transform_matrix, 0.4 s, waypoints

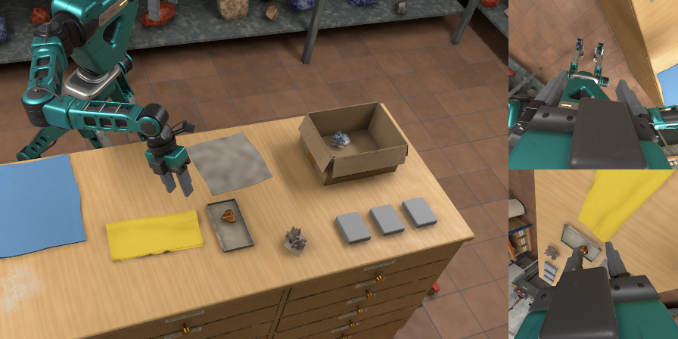R 582 -442 135, 40 -3 -91, -91 8 -40, 45. L 283 -21 317, 0 0 -100, 0 -100 0, 94. Camera 1009 -1305 1319, -18 64 -74, 90 42 14
right matrix: -0.088 -0.911 0.402 0.582 -0.996 0.082 -0.032 -0.442 -0.004 -0.403 -0.915 0.135; gripper: 0.045
left matrix: 1.000 0.000 -0.001 0.283 0.000 -1.000 -0.002 -0.021 -0.001 0.002 -1.000 0.317; gripper: 0.094

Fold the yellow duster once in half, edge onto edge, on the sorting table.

done
